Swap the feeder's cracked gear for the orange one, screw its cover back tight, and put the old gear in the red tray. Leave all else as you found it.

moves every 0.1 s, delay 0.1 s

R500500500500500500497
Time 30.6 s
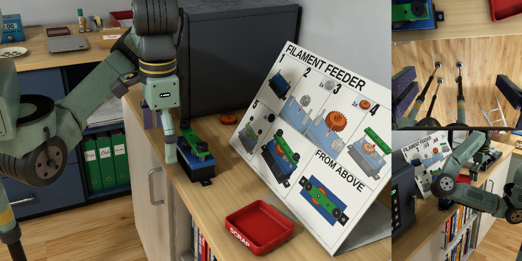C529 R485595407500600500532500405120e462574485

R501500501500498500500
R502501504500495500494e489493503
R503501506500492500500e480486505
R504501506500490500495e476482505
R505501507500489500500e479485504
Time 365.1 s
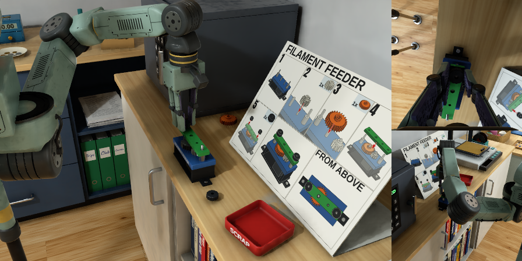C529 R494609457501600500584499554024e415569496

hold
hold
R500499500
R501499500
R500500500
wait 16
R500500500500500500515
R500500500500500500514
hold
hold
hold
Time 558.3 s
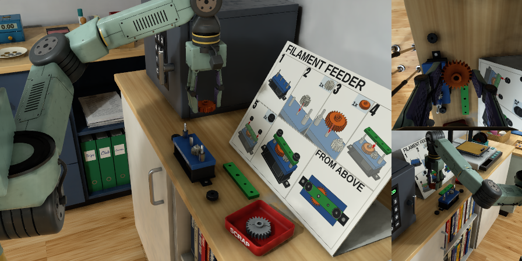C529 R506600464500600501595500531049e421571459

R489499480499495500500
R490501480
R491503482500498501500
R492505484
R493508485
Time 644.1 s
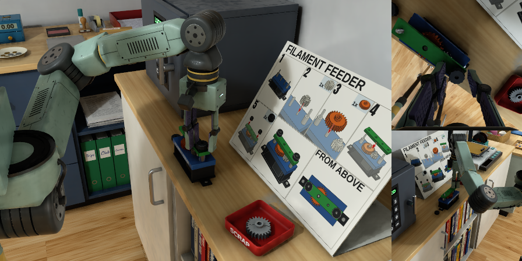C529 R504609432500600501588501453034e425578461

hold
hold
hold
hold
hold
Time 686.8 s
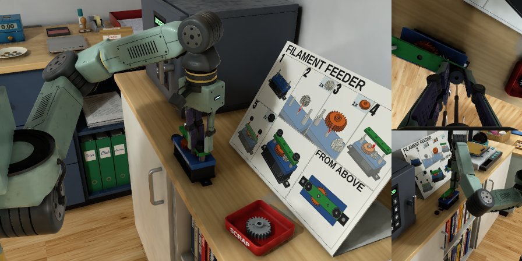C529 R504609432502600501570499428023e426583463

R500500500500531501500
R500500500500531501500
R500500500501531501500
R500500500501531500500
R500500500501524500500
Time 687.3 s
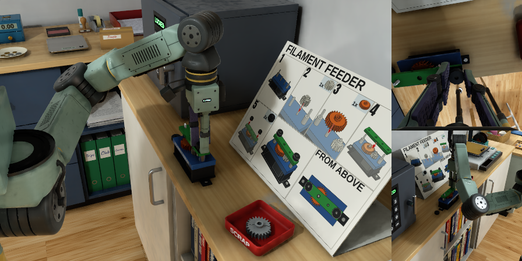C529 R504609432502600500518499402023e430591464

hold
hold
R500500500501500500500
hold
R500500500500500500514
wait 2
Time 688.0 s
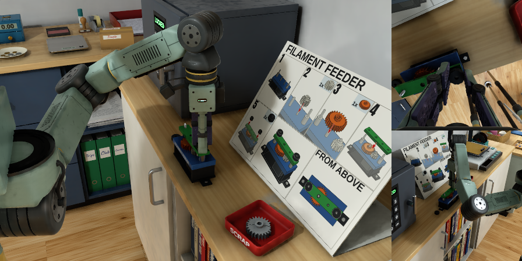C529 R504609432502600499503499400024e431592465

hold
hold
hold
hold
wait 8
Re498494499
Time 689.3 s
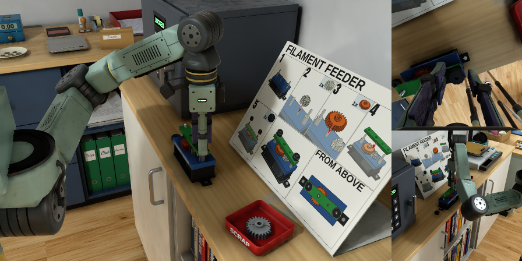C529 R504609432502600500503500400038e431592465

R500500500501500501500
Re497492499
Re496491498
R500500500500500501500
hold
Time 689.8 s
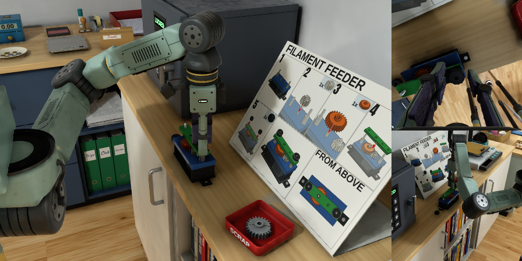C529 R504609432501600501503501400038e430588464

R500500500
hold
hold
R500500500500498500500
R500500500500487500500
R500500500500475500500
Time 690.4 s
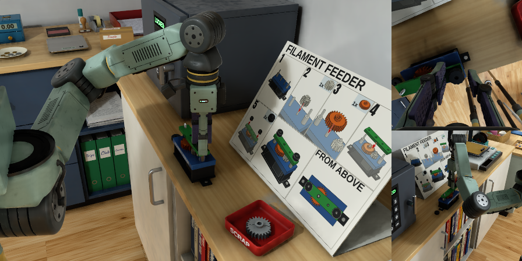C529 R504609432500600500506500400038e430588464

R500500500500470500500
R500500500500469499500
R500500500500469499500
R499500500500470500500
R499500500500470500500
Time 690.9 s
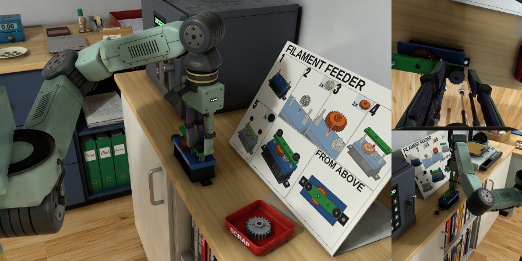C529 R504609432500600501558500419038e426582463

R500500501500469500500
R500500501500471500500
R500500500500482499500
hold
hold
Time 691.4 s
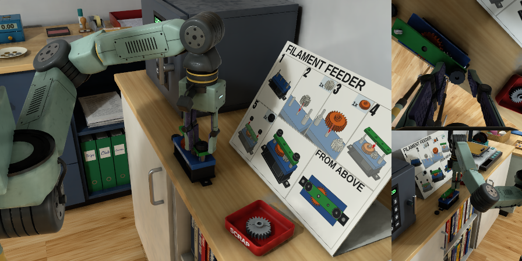C529 R504609432500600501588500453038e423576461

hold
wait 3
R500500500500500500462
hold
hold
hold
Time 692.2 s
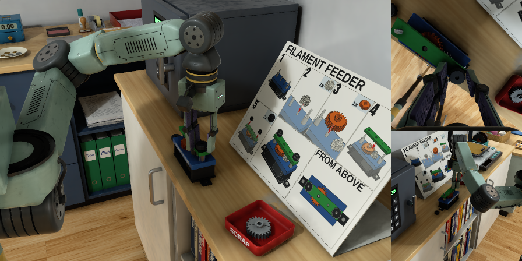C529 R504609432501600501588500452028e423576461

hold
hold
hold
R500500500
hold
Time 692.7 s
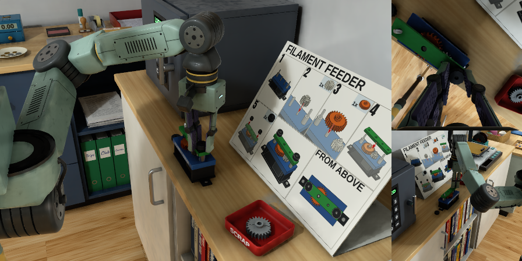C529 R504609432501600501588500452023e423576461

hold
hold
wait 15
R500500500500507500500
R500500500500519501500
R500500500500528501500
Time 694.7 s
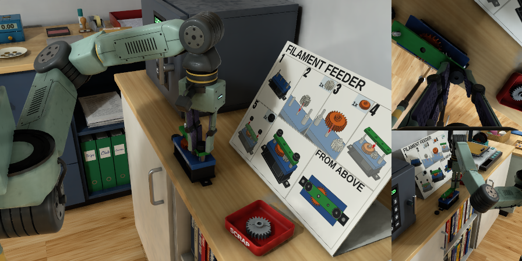C529 R504609432501600501584500446023e423577461

R500500500500531501500
R500500500500531501500
R500500500500530501500
R500500500500531501500
R500500500501531501500
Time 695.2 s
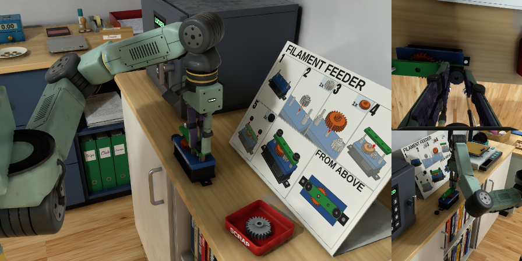C529 R504609432501600500541500409023e427585463

R500500500501531501500
R500500500501523501500
R500500500501511500500
hold
hold
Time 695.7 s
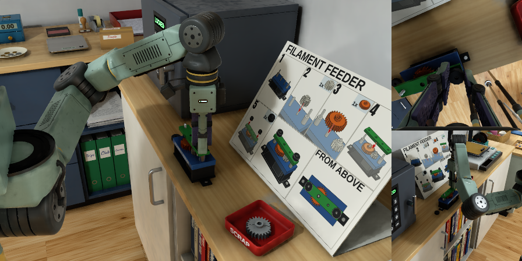C529 R504609432501600500503500400023e431590464

R500500500500500500514
hold
hold
hold
hold
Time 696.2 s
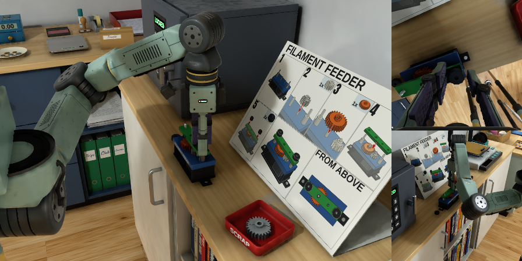C529 R504609432501600500503500400037e431590464

hold
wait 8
R500500500500493500500
R500500500500481500500
R500500500500472500500
R500500500500469500500
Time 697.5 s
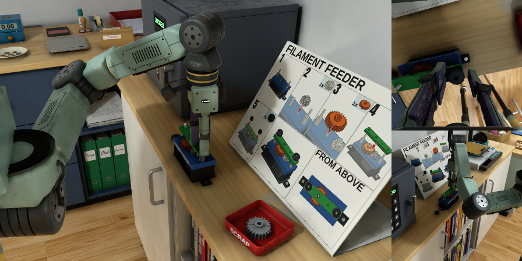C529 R504609432501600500521500402037e430589464

R500500500500470499500
R500500500500469499500
R499500500500469500500
R500500500499470500500
R500500500499469499500
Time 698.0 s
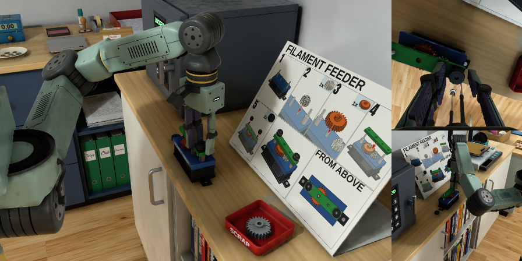C529 R504610432501600501572500430037e426582463

R500499501500476499500
R499499501500489500500
R500500500
hold
hold
hold
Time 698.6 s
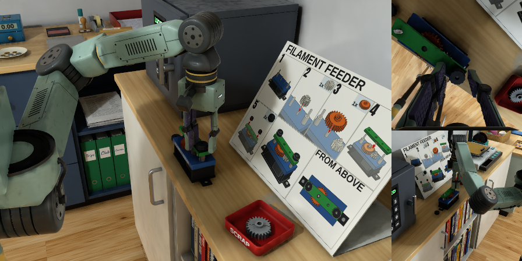C529 R504609432501600500588499452037e423578462

hold
hold
R501500499500500500463
hold
R500500500
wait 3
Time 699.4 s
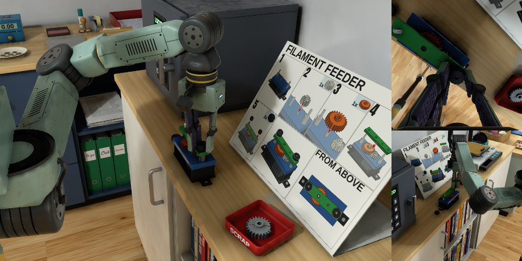C529 R504609432501600500588499452024e424578462

hold
hold
hold
hold
hold
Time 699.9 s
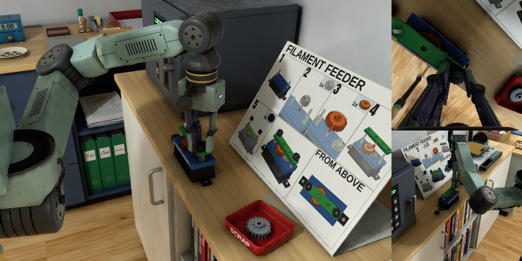C529 R504609432501600500588499452023e424579462

hold
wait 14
R500500500500507500500
R500500500500519500500
R500500500500528500500
R500500500500530500500
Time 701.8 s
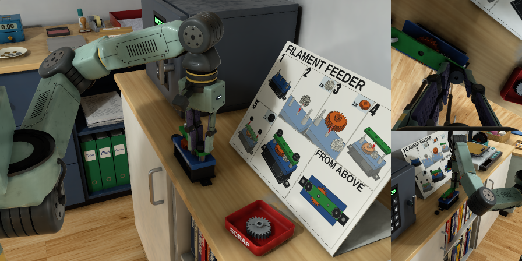C529 R504609432501600500578499437023e425580462

R500500500501531500500
R500500500501531500500
R500500500501531501500
R500500500501531501500
R500500500501530500500
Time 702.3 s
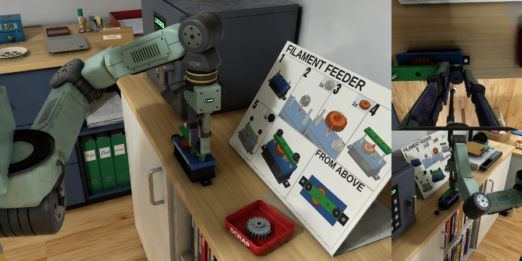C529 R504609432501600500530499405023e429588464

R500500500501524500500
hold
R500500500501503500500
hold
hold
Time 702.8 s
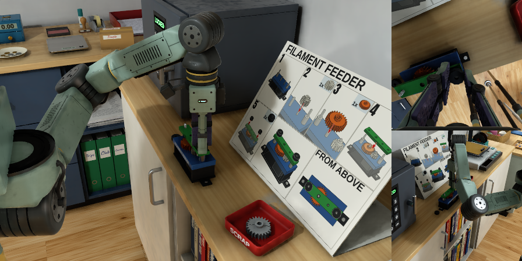C529 R504609432501600499503499400023e431592465

R500500500500500500514
hold
hold
hold
hold
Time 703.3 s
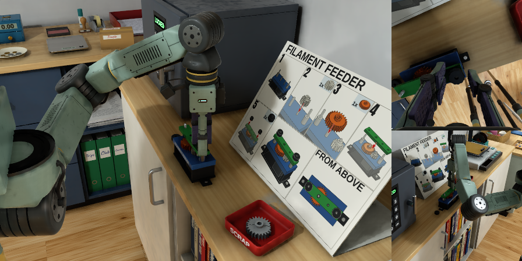C529 R504609432501600499502499400037e431592465

hold
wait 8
R500500500500493500500
R500500500500481500500
R500500500500472500500
R500500500500469500500
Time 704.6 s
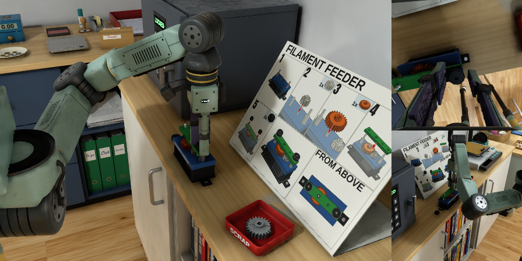C529 R504610432501600500521499402037e430590464

R500500500500469499500
R500500500500469499500
R500499500500469500500
R500499500500469500500
R500500500499469499500
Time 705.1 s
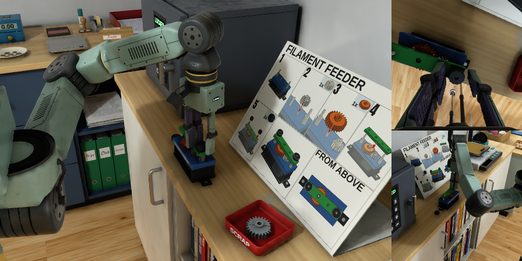C529 R504609432501600501571500430037e426584463

R499500500499476499500
R500500500500488500500
hold
hold
R500500501
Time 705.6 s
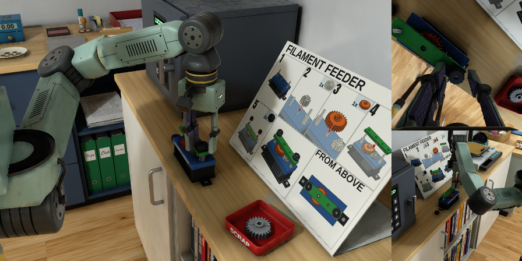C529 R504609432502600501588499453037e424580462

hold
hold
hold
R500500500500500500463
hold
hold
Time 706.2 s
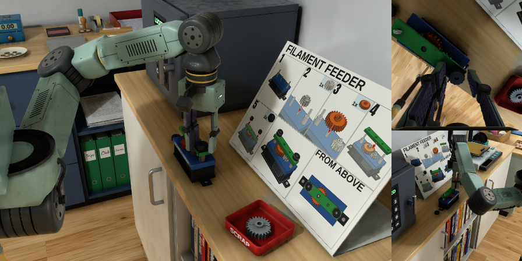C529 R504609432502600501588499453034e424580462

hold
hold
hold
hold
hold
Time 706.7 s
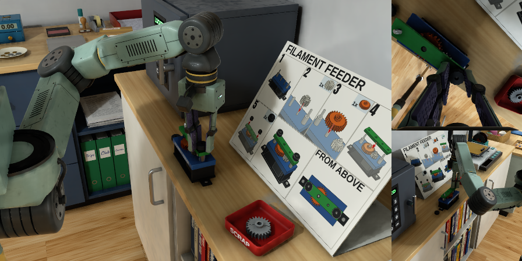C529 R504609432502600501588499453024e424580462

hold
hold
hold
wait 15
R500500500500507500500
R500500500500520500500
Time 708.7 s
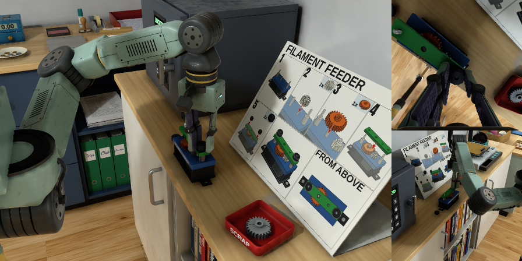C529 R504609432502600501587499451023e424580462

R500500500500528500500
R500500500500531500500
R500500500500531500500
R500500500500530500500
R500500500500530500500
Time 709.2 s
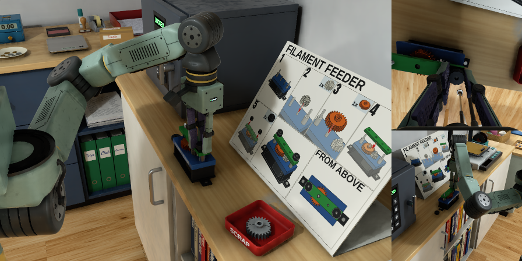C529 R504609432502600500551499414023e428587464

R500500500500531500500
R500500500501531501500
R500500500501524501500
R500500500500511500500
hold
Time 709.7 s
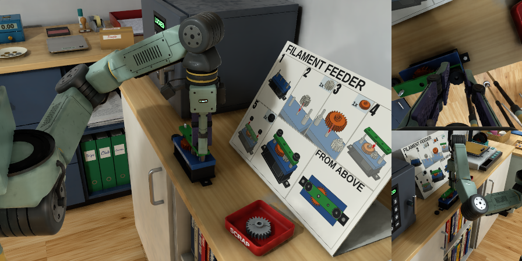C529 R504610432501600499503499400023e431592465

hold
R500500500500500500514e496493499
hold
hold
hold
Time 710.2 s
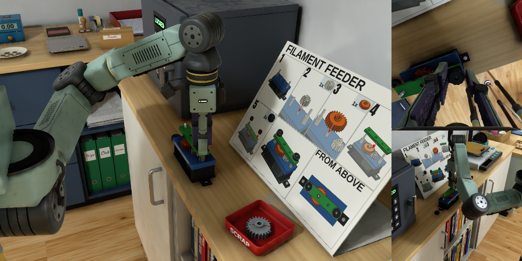C529 R504610432501600499503499400034e430590464

hold
hold
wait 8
R500499500501500500500e498495499
R499498500501500501500e496489498
R499498500e495487498
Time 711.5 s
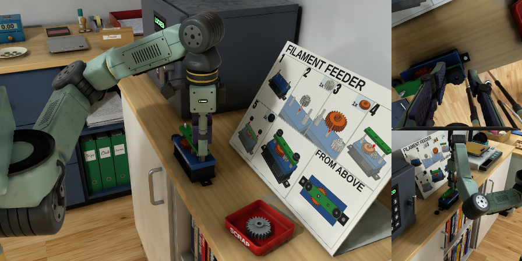C529 R504609432501600500503500400037e430589464

R500498500e495488498
hold
hold
hold
R500500500500500500462
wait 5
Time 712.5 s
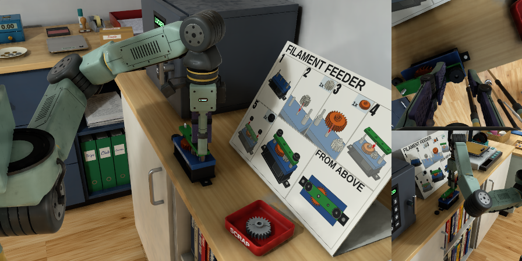C529 R504609432500600500503500400037e428585464

hold
hold
hold
hold
hold
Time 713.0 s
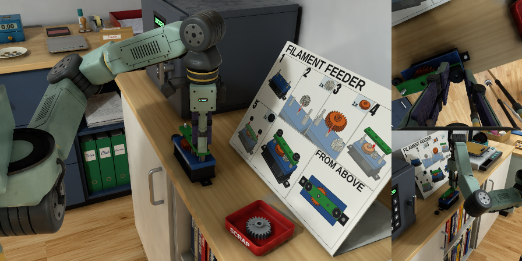C529 R504609432500600500503500400024e428585464

hold
hold
hold
hold
hold
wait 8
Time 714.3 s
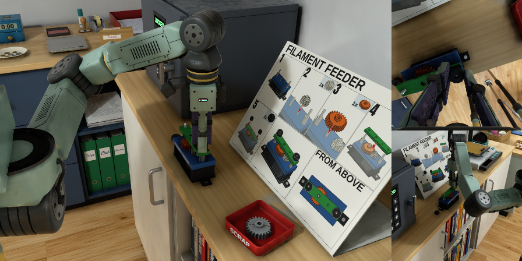C529 R504609432500600500503500400023e428585464

hold
hold
R500500500500500500515
R500500500500500500514
hold
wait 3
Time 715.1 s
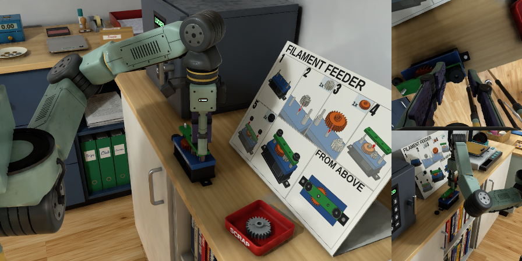C529 R504609432500600500503500400038e428585464

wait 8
R500500500500493500500
R500500500500481500500
R500500500500472500500
R500500500500470500500
R500500500500470500500
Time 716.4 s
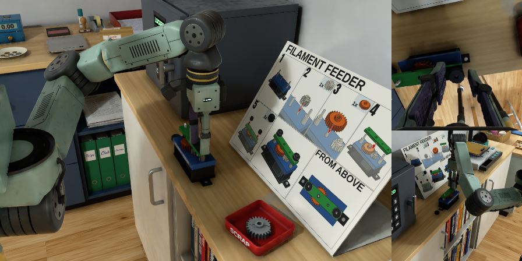C529 R504609432500600500527500404038e427582463

R500500500500469500500
R500500500500469499500
R499500500500469499500
R500499500500469500500
R500500500500476500500
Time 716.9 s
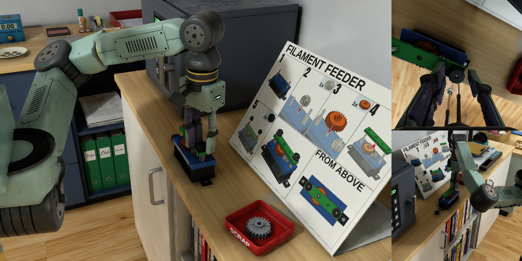C529 R504609432500600500575500434038e423575461

R500500500500489500500
hold
hold
R500500500
hold
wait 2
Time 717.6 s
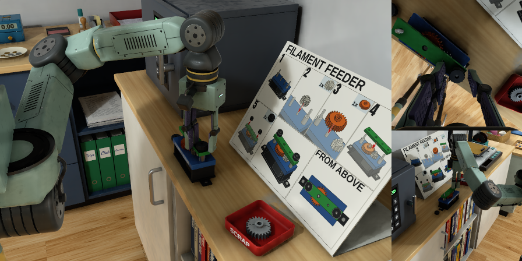C529 R504609432500600501588500452038e422572459

R500500500500500500462
hold
hold
hold
hold
hold
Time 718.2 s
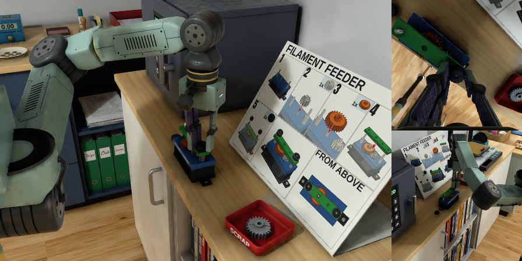C529 R504609432500600501588500452024e422572460

hold
hold
hold
hold
hold
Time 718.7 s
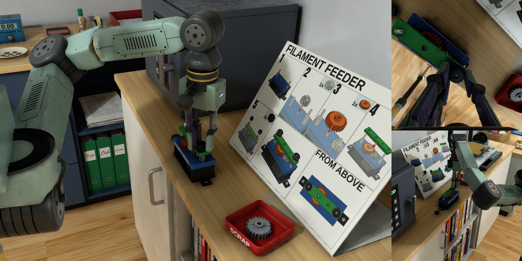C529 R504609432500600501588500452024e422572460

hold
R500500500
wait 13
R500500500500503500500
R500500500500509500500
R500500500500514500500
R500500500500516500500
R500500500500515500500
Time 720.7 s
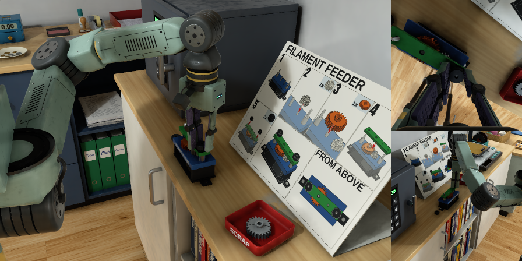C529 R504609432500600500580500439024e422574460

R500500500500515500500
R500500500500516500500
R500500500500516500500
R500500500500515500500
R500500500500515500500
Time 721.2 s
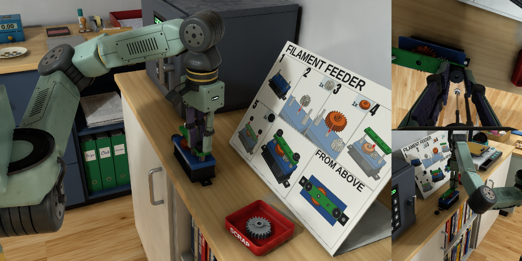C529 R504609432501600500559500419024e425579462

R500500500500515500500
R500500500500515500500
R500500500500515500500
R500500500500515500500
R500500500500516501500
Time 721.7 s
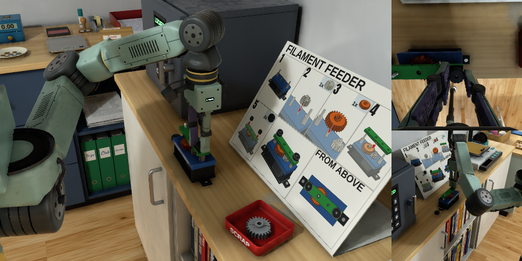C529 R504609432501600500534500406024e427583463

R500500500500516501500
R500500500500515500500
R500500500500515500500
R500500500500512500500
hold
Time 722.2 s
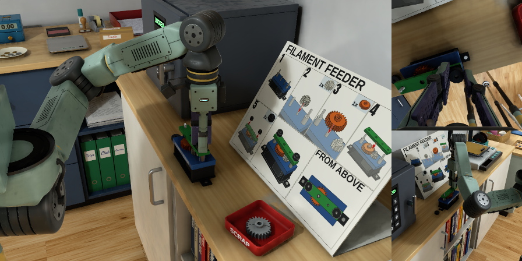C529 R504609432500600500505500400024e429587464

hold
R500500500500500500514
hold
hold
hold
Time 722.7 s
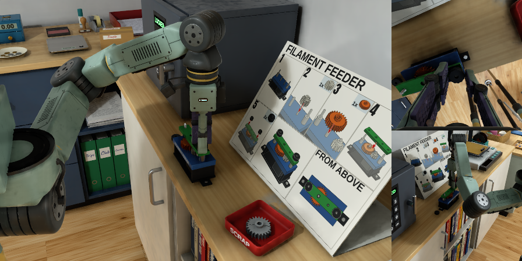C529 R504609432500600500503500400032e429587464

hold
hold
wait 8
R500500500500493500500
R500500500500481500500
R500500500500472500500
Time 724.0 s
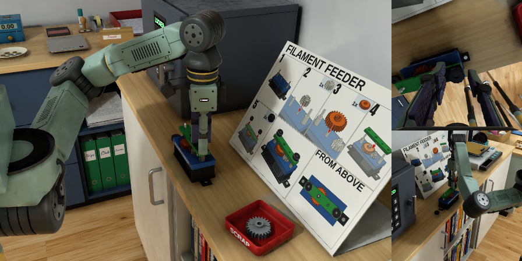C529 R504609432500600500511500401038e429587464

R500500500500469500500
R500500500500469500500
R500500500500470500500
R500499500500469499500
R500499501500470499500
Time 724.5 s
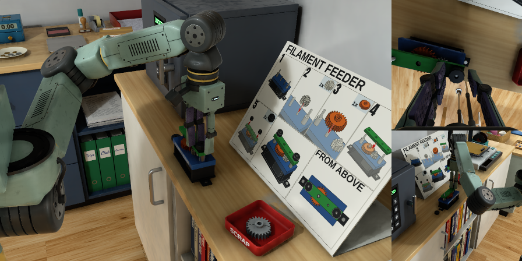C529 R504609432500600500563500423038e426580462

R500500501500469500500
R500500500500476500500
R500500500500489500500
hold
R500500500
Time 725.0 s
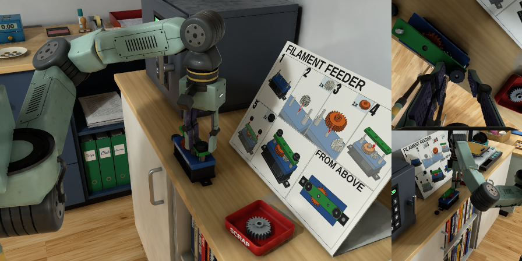C529 R504609432500600501588500453038e423575460

hold
hold
hold
hold
R500500500500500500462
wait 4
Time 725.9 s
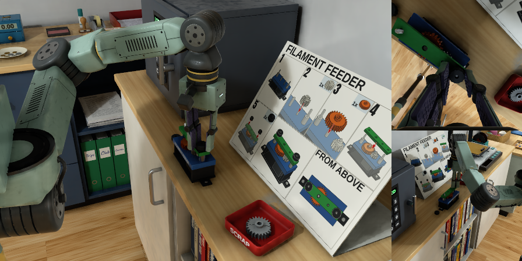C529 R504609432500600500588500452024e423575460

hold
hold
hold
hold
hold
